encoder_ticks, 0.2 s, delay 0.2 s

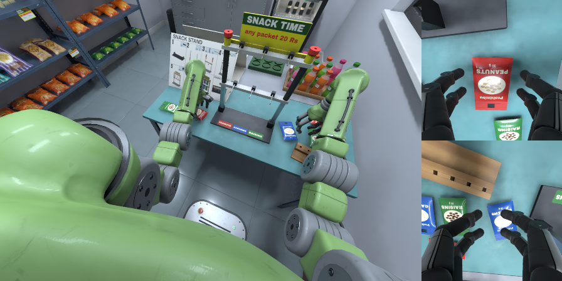R joints 3 30 54 28 59 -146 -45, 632 -228 101, 0 1 -100, -18 98 1, 30, tips 19 -23 147, 18 23 146, -18 23 146, -18 -22 147. L joints 13 17 55 37 54 -140 32, 588 317 33, -1 0 -100, -99 14 1, 94, tips 18 55 146, 18 -55 146, -18 -54 147, -18 55 146. Torso joints 566. Base. Camera 97 27 647, 47 21 -86, 40 -92 0
2087,2385,2663,2369,2721,384,1540,30,19,-23,147,18,23,146,-18,23,146,-18,-22,147,2198,2241,2674,2464,2660,457,2417,94,18,55,146,18,-55,146,-18,-54,147,-18,55,146,566,0,0,2048

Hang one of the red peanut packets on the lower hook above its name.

2087,2385,2663,2369,2721,384,1540,30,19,-23,147,18,23,146,-18,23,146,-18,-23,147,2201,2237,2655,2476,2643,479,2398,94,18,54,146,18,-54,146,-18,-54,147,-18,54,146,566,0,0,2048
